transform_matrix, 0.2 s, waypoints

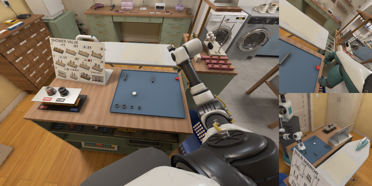R 508 -538 164, 0 1 -100, 76 -65 0, 55, tips 15 12 124, 24 82 126, 6 82 125, -10 40 66, -21 39 59. Base. Head -25 50. Camera 65 -41 642, 57 -27 -77, -42 -91 0
matrix: 0.651 0.759 0.002 0.508 0.759 -0.651 0.007 -0.538 0.006 -0.003 -1.000 0.164; gripper: 0.055; thumb: 0.015 0.012 0.124; index: 0.024 0.082 0.126; middle: 0.006 0.082 0.125; ring: -0.010 0.040 0.066; little: -0.021 0.039 0.059
base: 0.000 0.000 0.000
head: -0.437 0.873

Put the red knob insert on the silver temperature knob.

matrix: 0.652 0.759 0.000 0.508 0.759 -0.652 0.004 -0.538 0.004 -0.003 -1.000 0.164; gripper: 0.054; index: 0.023 0.082 0.125; ring: -0.010 0.041 0.065
base: 0.000 -0.003 -0.017
head: -0.435 0.873
